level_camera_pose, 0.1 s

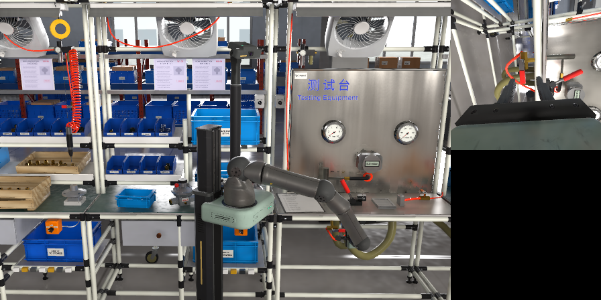R 614 982 2145, -11 20 97, -3 -98 20, 44. Base. Camera 1676, 0 25 97, 100 0 0
R653746786489520597497402520044 B500500500

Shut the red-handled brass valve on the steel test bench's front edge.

R653749786488516598498401516044
